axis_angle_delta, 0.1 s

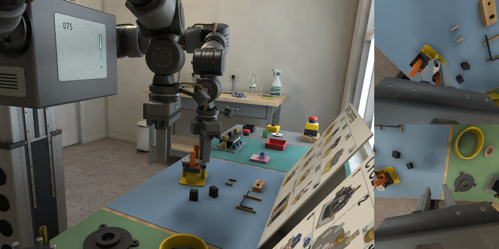R 440 -138 160, 0 0 -100, 11 -99 0, 30. L 480 94 77, 0 0 -100, 59 -81 0, 16. Base. Camera 654 -676 361, -28 93 -23, 95 30 4

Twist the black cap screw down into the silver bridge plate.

right rotation: -0.54 -0.82 -0.18 0.1
left position: 0.0 0.0 0.0; gripper: 0.0
base: 0.0 0.0 0.0
